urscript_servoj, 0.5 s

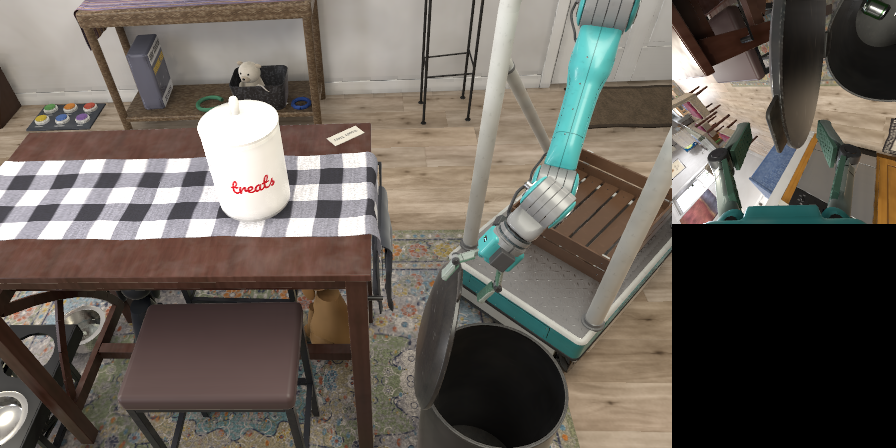R joints -21 36 95 -28 -105 -26, 994 165 967, 51 -29 -81, -41 75 -52, 76. Camera 1594 527 1815, -45 -56 -70, -74 67 -7
servoj([-0.3735, 0.6330, 1.6574, -0.4895, -1.8355, -0.4511])
rq_move(53)

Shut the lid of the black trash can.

servoj([-0.4606, 0.5804, 1.6939, -0.5703, -1.8132, -0.4328])
rq_move(155)
